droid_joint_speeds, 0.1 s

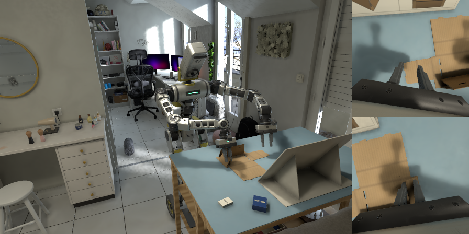R joints 69 7 -75 68 -133 85 62, 571 -23 40, 35 -7 -93, -7 -100 4, 16. L joints 74 44 -77 77 -105 68 8, 593 242 76, 34 -16 -93, -43 -90 0, 36. Torso joints 421. Base. Camera 1468 -689 724, -87 35 -35, 39 92 -6

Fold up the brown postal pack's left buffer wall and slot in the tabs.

[0.00, 0.00, 0.00, 0.00, 0.00, 0.00, 0.00, 1.00, 0.00, 0.09, -0.04, 0.02, -0.24, 0.09, 0.67, 0.67, 0.000, 0.000, 0.000, 0.00]
